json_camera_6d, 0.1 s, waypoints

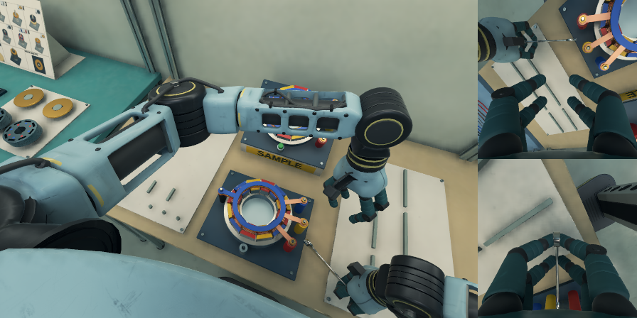R 259 307 523, -2 53 85, -80 50 -33, 0, tips 19 -6 130, 19 4 130, -19 7 131, -19 -8 131. L 235 98 472, 15 71 69, -55 -52 66, 31, tips 19 24 131, 19 -23 131, -19 -24 131, -19 23 131. Base. Camera 1530, 0 -55 -83
{"right": {"position": [0.259, 0.307, 0.523], "rotation": [0.602, 0.685, -0.411, -0.799, 0.504, -0.330], "gripper": 0.000, "thumb": [0.019, -0.006, 0.130], "index": [0.019, 0.004, 0.130], "middle": [-0.019, 0.007, 0.131], "ring": [-0.019, -0.008, 0.131]}, "left": {"position": [0.235, 0.098, 0.472], "rotation": [-0.824, 0.472, -0.312, -0.546, -0.521, 0.656], "gripper": 0.031, "thumb": [0.019, 0.024, 0.131], "index": [0.019, -0.023, 0.131], "middle": [-0.019, -0.024, 0.131], "ring": [-0.019, 0.023, 0.131]}, "base": [0.000, 0.000, 0.000]}

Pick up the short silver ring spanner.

{"right": {"position": [0.267, 0.303, 0.521], "rotation": [0.602, 0.685, -0.411, -0.798, 0.505, -0.329], "gripper": 0.000, "thumb": [0.019, 0.007, 0.123], "index": [0.019, -0.016, 0.118], "middle": [-0.019, -0.018, 0.116], "ring": [-0.019, 0.016, 0.116]}, "left": {"position": [0.233, 0.098, 0.471], "rotation": [-0.833, 0.463, -0.305, -0.535, -0.530, 0.657], "gripper": 0.030, "thumb": [0.019, 0.024, 0.131], "index": [0.019, -0.023, 0.131], "middle": [-0.019, -0.023, 0.131], "ring": [-0.019, 0.024, 0.131]}, "base": [0.000, 0.000, 0.000]}
